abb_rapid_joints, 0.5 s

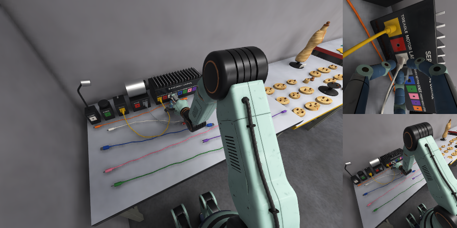R joints 8 33 122 -13 -62 51, 610 -48 49, 97 5 -24, 20 -71 67, 20, tips 0 -17 147, 20 11 147, -12 6 147. Torso joints 165. Base. Camera 53 181 593, 62 -24 -75, -37 -93 0
MoveAbsJ [8.4,32.8,121.8,-12.8,-62.4,51.0], vmax, fine, tool0;
g_MoveTo 19.8;
Set_thumb [0.0,-17.3,147.0];
Set_index [19.6,11.2,146.6];
Set_middle [-12.2,6.3,146.8];
Set_torso [164.8];
Set_base [0.0,0.0,0.0];

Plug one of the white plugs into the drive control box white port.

g_MoveTo 0.0;
Set_thumb [0.0,-7.2,146.4];
Set_index [6.5,4.3,146.9];
Set_middle [-4.7,2.7,146.3];
